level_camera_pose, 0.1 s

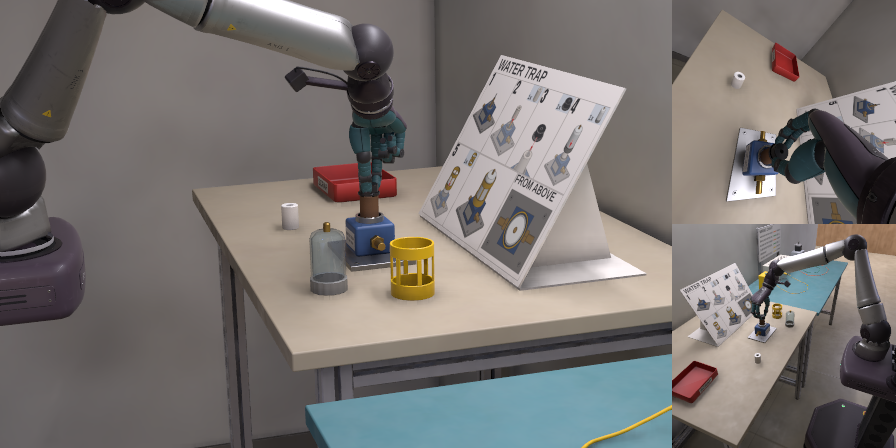R 35 381 1628, 0 100 0, 15 0 99, 20, tips 16 29 124, 25 62 125, 6 65 125, -10 43 56, -22 42 51. Base. Camera 494, -1 26 96, 100 3 0
R509595657500600500515500599020t500500500i500500500m500500500r500500500l500500500 B500500500

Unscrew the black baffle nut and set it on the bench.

R509595657500600500483500599005t502529489i497485494m499485492l501500500
